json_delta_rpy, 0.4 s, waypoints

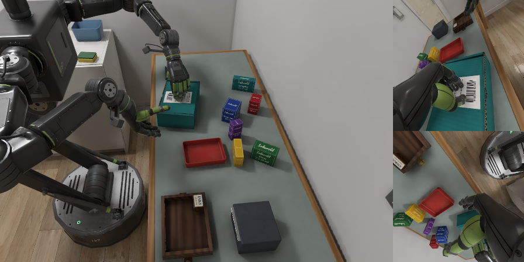R 434 -265 190, 91 25 -33, -34 1 -94, 96, tips 15 -13 123, 21 105 124, 4 106 125, -12 107 122, -28 104 102. L 485 8 89, -4 -7 -100, -28 96 -6, 15, tips 15 -32 124, 21 -62 126, 4 -62 125, -12 -63 122, -28 -65 109. Base. Camera 475 -893 789, 8 69 -72, 99 -11 1

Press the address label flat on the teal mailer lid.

{"right": {"position": {"x": 0.1, "y": 0.6, "z": -0.1}, "rotation": {"roll": 0.0, "pitch": -0.2, "yaw": -0.5}, "thumb": {"thumb_x": 0.0, "thumb_y": -0.2, "thumb_z": -0.1}, "index": {"index_x": -0.1, "index_y": 0.2, "index_z": -0.1}, "middle": {"middle_x": 0.1, "middle_y": -0.1, "middle_z": 0.1}, "ring": {"ring_x": 0.1, "ring_y": -0.1, "ring_z": 0.0}, "little": {"little_x": 0.1, "little_y": 0.3, "little_z": 0.1}}, "left": {"position": {"x": -1.3, "y": 0.5, "z": -6.3}, "rotation": {"roll": -0.2, "pitch": 0.0, "yaw": -0.1}, "thumb": {"thumb_x": -0.5, "thumb_y": 0.4, "thumb_z": 0.9}, "index": {"index_x": 0.0, "index_y": 0.5, "index_z": -0.4}, "middle": {"middle_x": 0.0, "middle_y": 0.3, "middle_z": 0.4}, "ring": {"ring_x": 0.0, "ring_y": -0.4, "ring_z": 0.0}, "little": {"little_x": 0.1, "little_y": 0.0, "little_z": 0.0}}, "base": {"forward": -0.2, "left": 0.0, "turn_left": 0.0}}
